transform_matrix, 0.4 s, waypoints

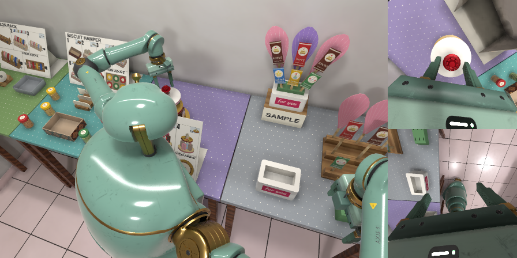R 412 -370 378, 0 0 -100, -58 -82 0, 110. L 342 455 246, -4 -26 -97, -98 19 -1, 53. Base. Camera 16 -371 1049, 29 53 -79, 83 -55 -6
right matrix: 0.818 -0.575 -0.004 0.412 -0.575 -0.818 -0.003 -0.370 -0.001 0.004 -1.000 0.378; gripper: 0.110
left matrix: -0.188 -0.981 -0.044 0.342 -0.947 0.193 -0.257 0.455 0.260 -0.007 -0.966 0.246; gripper: 0.053
base: 0.000 0.000 0.000

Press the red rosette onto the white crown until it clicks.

right matrix: 0.818 -0.575 -0.004 0.412 -0.575 -0.818 -0.003 -0.371 -0.002 0.004 -1.000 0.378
left matrix: -0.186 -0.981 -0.050 0.319 -0.948 0.193 -0.252 0.439 0.257 0.000 -0.966 0.298; gripper: 0.075
